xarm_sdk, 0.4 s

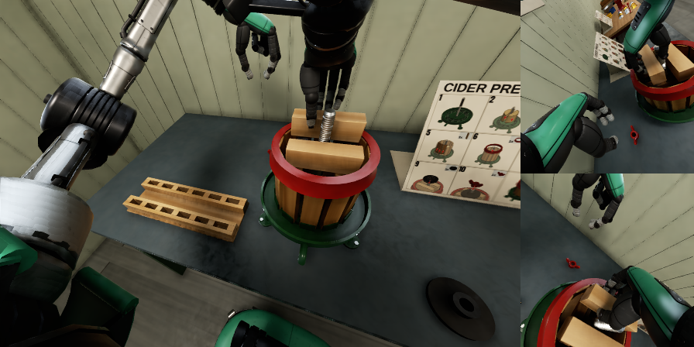R 500 79 288, -5 -5 -100, 99 11 -5, 28, tips 15 24 124, 21 67 126, 4 67 125, -13 67 122, -28 63 109. L 608 230 321, 0 0 -100, -42 91 0, 26, tips 14 -22 124, 24 -62 125, 7 -62 125, -10 -42 56, -21 -41 51. Base. Camera 175 35 471, 60 32 -73, 38 -92 -9
right.set_servo_cartesian([499.9, 78.6, 288.1, -176.9, 2.6, 96.6])
right.set_gripper_position(250)
right.move_thumb(14.7, 23.9, 124.3)
right.move_index(20.8, 66.9, 126.0)
right.move_middle(4.5, 67.4, 125.1)
right.move_ring(-12.8, 66.7, 121.7)
right.move_little(-27.7, 62.8, 109.3)
left.set_servo_cartesian([607.7, 230.1, 321.3, 179.8, 0.2, -155.4])
left.set_gripper_position(227)
left.move_thumb(14.4, -21.7, 124.0)
left.move_index(24.1, -62.4, 125.0)
left.move_middle(6.8, -62.2, 125.0)
left.move_ring(-9.9, -42.3, 56.0)
left.move_little(-21.2, -41.1, 51.3)
base.move(0.0, 0.0, 0.0)

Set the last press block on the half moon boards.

right.set_servo_cartesian([500.4, 78.8, 278.6, -176.9, 2.6, 96.6])
right.set_gripper_position(121)
right.move_thumb(15.4, 52.9, 114.3)
right.move_index(20.5, 48.6, 120.2)
right.move_middle(4.7, 61.7, 123.3)
right.move_ring(-12.4, 61.6, 120.1)
right.move_little(-27.7, 62.7, 109.3)
left.set_servo_cartesian([607.8, 229.9, 321.2, 179.8, 0.2, -155.4])
left.set_gripper_position(229)
left.move_thumb(14.6, -21.9, 124.0)
left.move_index(24.1, -63.1, 125.0)
left.move_middle(6.8, -62.7, 125.0)
left.move_ring(-10.0, -42.5, 55.6)
left.move_little(-21.3, -41.1, 51.5)
base.move(0.1, 0.0, 0.0)
